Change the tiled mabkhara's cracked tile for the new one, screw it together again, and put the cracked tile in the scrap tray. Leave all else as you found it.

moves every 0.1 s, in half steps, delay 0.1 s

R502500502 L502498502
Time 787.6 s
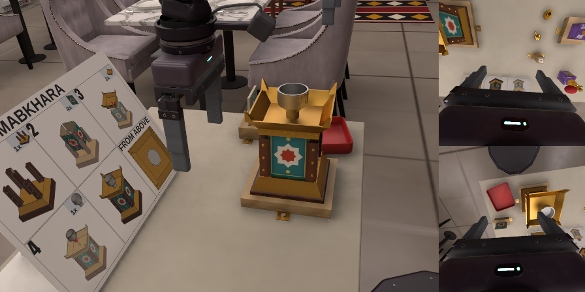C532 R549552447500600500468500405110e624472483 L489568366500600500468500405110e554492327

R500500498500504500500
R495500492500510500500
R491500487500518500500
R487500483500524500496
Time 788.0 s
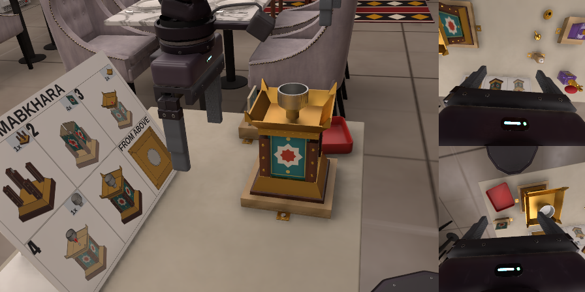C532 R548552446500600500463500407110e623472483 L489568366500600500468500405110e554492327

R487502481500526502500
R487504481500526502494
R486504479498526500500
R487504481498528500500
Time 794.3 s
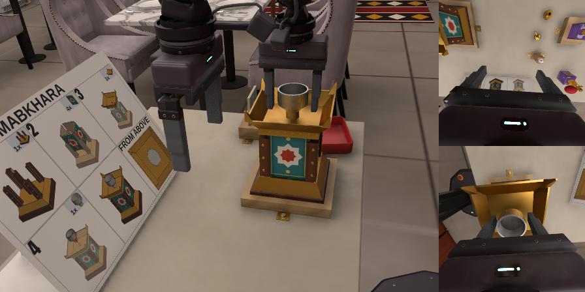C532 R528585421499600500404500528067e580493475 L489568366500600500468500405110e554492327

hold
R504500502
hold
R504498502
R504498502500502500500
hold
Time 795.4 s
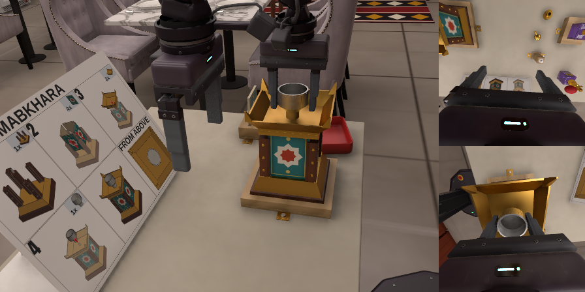C532 R528585421500600500404500529056e580493475 L489568366500600500468500405110e554492327

R504500502500500500493
hold
R504500502500500500493
hold
hold
R502498502
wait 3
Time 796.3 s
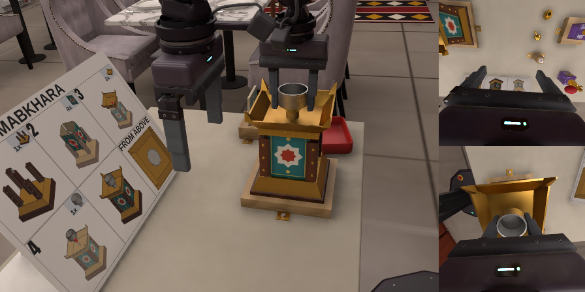C532 R528585421500600500404500529053e580493475 L489568366500600500468500405110e554492327

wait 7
R502498502500492500500
R502498502500480500500
R504498502500472500500
R504498502500470500500
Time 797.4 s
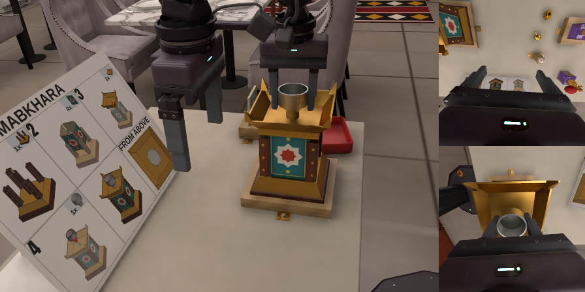C532 R528585421500600500402500520053e580493474 L489568366500600500468500405110e554492327

R504498502500470500500
R504498502500470500500
R504498502500468500500
R504498502500470500500
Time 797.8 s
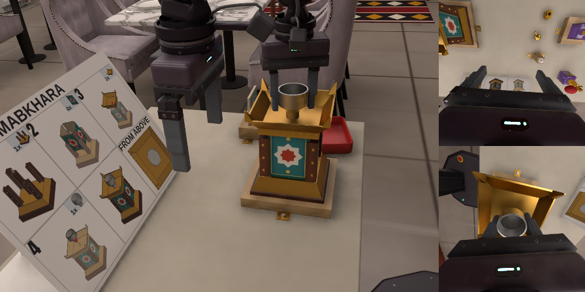C532 R528585421500600500400500496053e582491473 L489568366500600500468500405110e554492327

R502498500500470500500
R502498500500470500500
R502498500500470500500
R502498500500470500500
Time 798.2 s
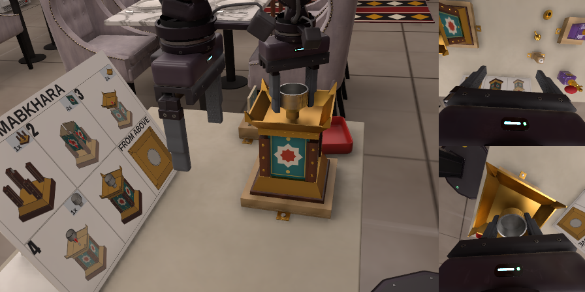C532 R528585421500600500404500471053e583490472 L489568366500600500468500405110e554492327

R504498500500470500500
R504498502500470500500
R504498502500470500500
R504498500500470500500
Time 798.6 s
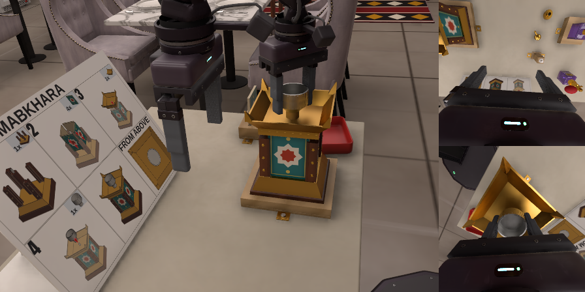C532 R528585421500600500412500452053e584489471 L489568366500600500468500405110e554492327

R504498500500470500500
R502498502500470500500
R502498502500476500500
hold
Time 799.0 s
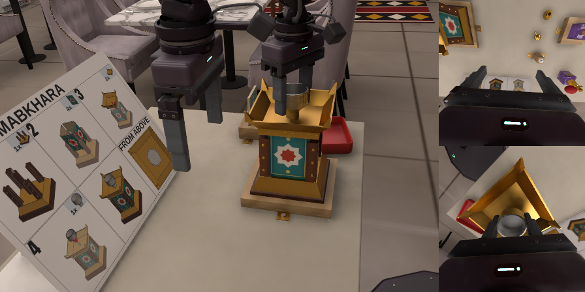C532 R528585421500600500427500432053e586487469 L489568366500600500468500405110e554492327

hold
R502498502500496502500
R502498502500480502500
R502498502500464500500
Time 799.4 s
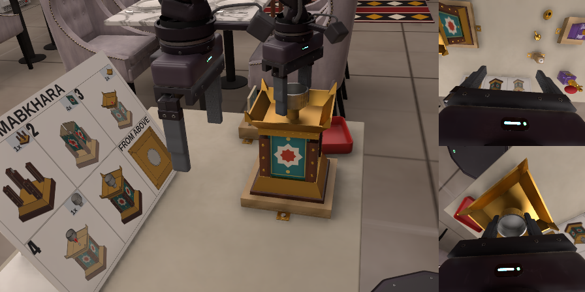C532 R528585421500600500432500427053e586487469 L489568366500600500468500405110e554492327

R502498502500456500500
R502498502500454502500
R502498502500456502500
R502498502500460500500
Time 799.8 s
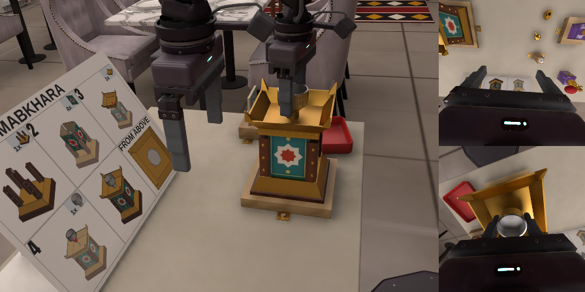C532 R528585421500600500460500408053e588485466 L489568366500600500468500405110e554492327

R502498502500474500500
hold
hold
R502498502500500500515
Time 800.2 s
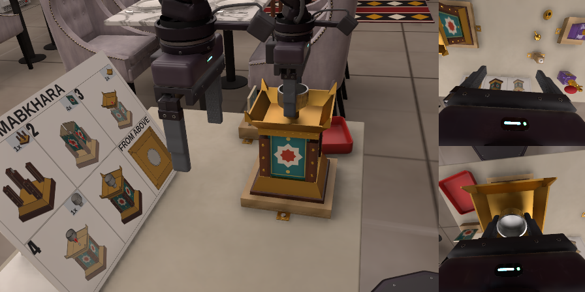C532 R528585421500600500471500404053e589484465 L489568366500600500468500405110e554492327

hold
hold
hold
hold
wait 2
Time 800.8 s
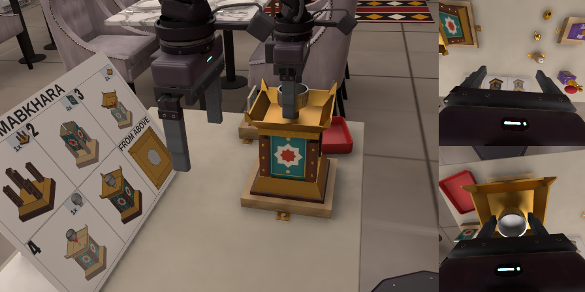C532 R527585421500600500471500404068e589484465 L489568366500600500468500405110e554492327

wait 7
R504500502500514500500
R504500500500538500500
R502498500500556500500
R502498502500560502500
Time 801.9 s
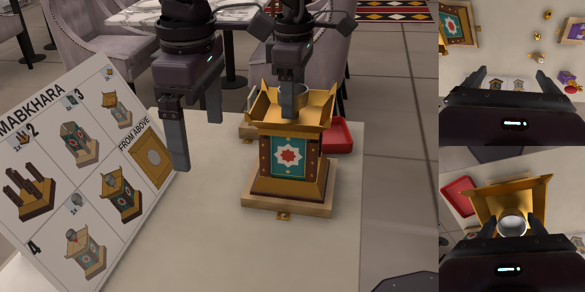C532 R528585421500600500453500411068e587486467 L489568366500600500468500405110e554492327

R502498502500560502500
R504498502498560500500
R504498502498560500500
R502500502500560500500
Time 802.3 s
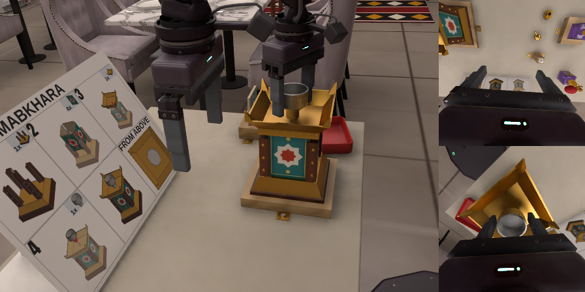C532 R528585421500600499422499437068e585487470 L489568366500600500468500405110e554492327

R502500500500560500500
R502498500500560500500
R502498502500560500500
R502498502500560500500
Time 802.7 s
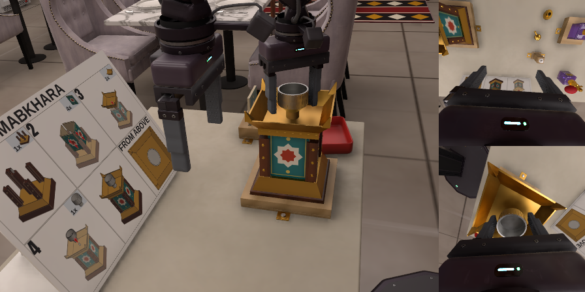C532 R528585421500600499402500479068e583490473 L489568366500600500468500405110e554492327

R502500502500560500500
R504498502500560500500
R504500502500560500500
R504500500500560502500
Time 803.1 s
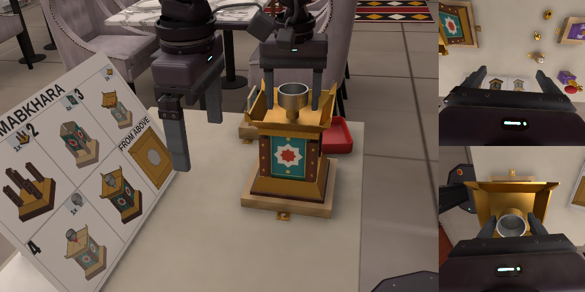C532 R528585421500600500405500531068e579494475 L489568366500600500468500405110e554492327

R504500500500560500500
R502498502500560500500
R502498502500560500500
R502498502500560500500
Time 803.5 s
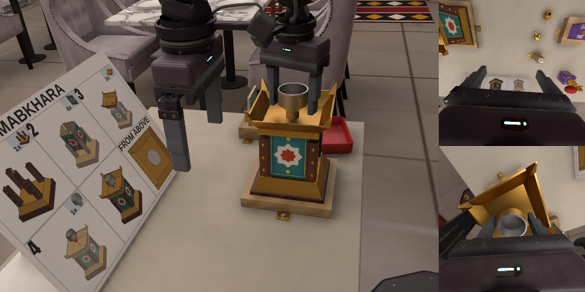C532 R528585421499600500425500566068e577497477 L489568366500600500468500405110e554492327

R504498500500560500500
R504498502500560500500
R502500502500560500500
R502500502500560502500
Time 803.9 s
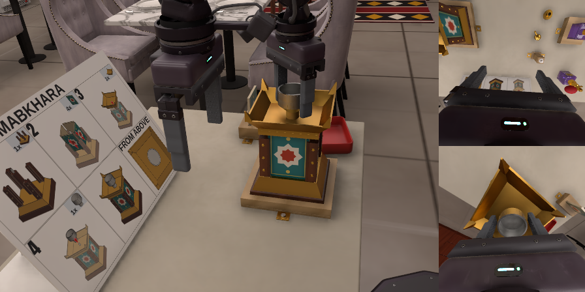C532 R528585421500600500468500595068e575501479 L489568366500600500468500405110e554492327

R502498502500560502500
R502498502500560500500
R504500500500560500500
R504500502500546500500
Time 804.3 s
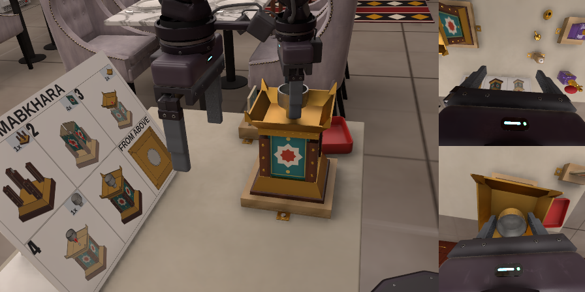C532 R528585421499600500508500600068e573503480 L489568366500600500468500405110e554492327

hold
R502498502500504500500
hold
R502500500
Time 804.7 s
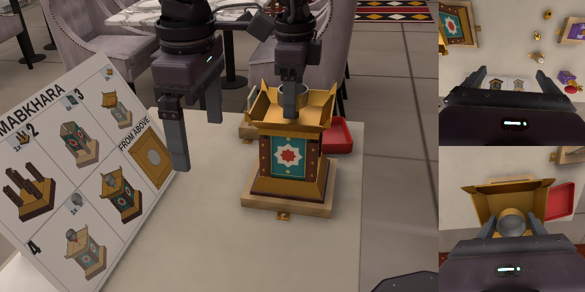C532 R528585421499600500529500596068e572505480 L489568366500600500468500405110e554492327

hold
hold
hold
R504498502500500500493
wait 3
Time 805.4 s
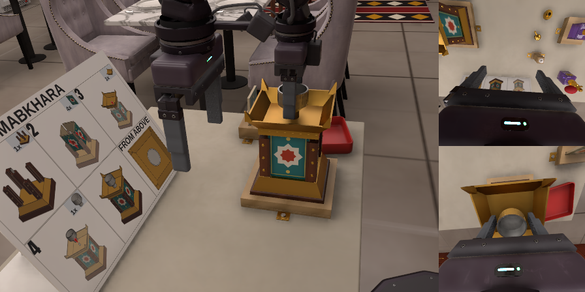C532 R528585421500600501529499596068e572505480 L489568366500600500468500405110e554492327

R502498500500500500493
hold
R504500502500500500493
hold
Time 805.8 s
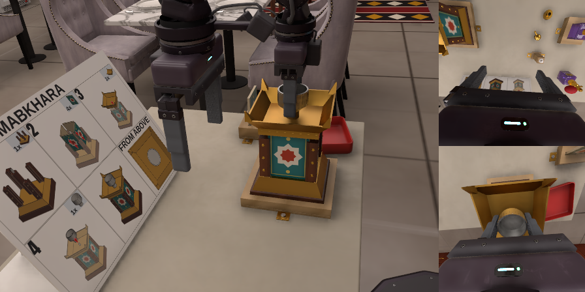C532 R528585421500600501529499596055e572505479 L489568366500600500468500405110e554492327

hold
hold
R502500500500500500493
hold
hold
hold
hold
R502498502
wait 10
R502498502500482502500
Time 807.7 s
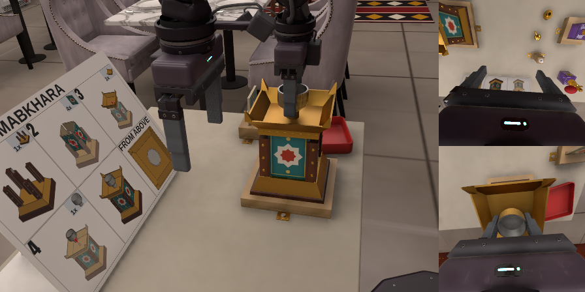C532 R528585421500600501529499596053e572505480 L489568366500600500468500405110e554492327

R502498500500450500500
R502498500500428500500
R504498500500422500500
R504498500500422500500
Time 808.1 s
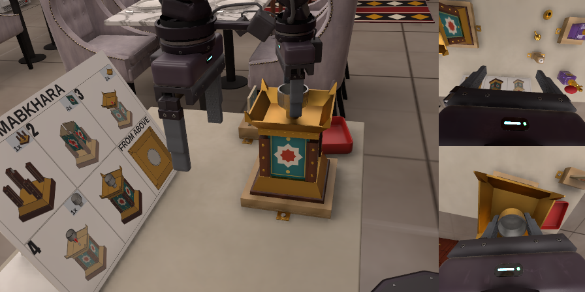C532 R528585421499600501489499599053e573503479 L489568366500600500468500405110e554492327

R504498502500422500500
R504498502500422500500
R504498502500422500500
R504498502500422500500
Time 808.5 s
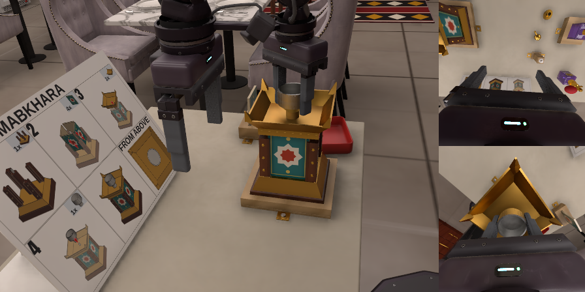C532 R528585421499600500429499571053e576499478 L489568366500600500468500405110e554492327

R504498502500424500500
R504498502500422500500
R504498500500422500500
R504498500500422500500
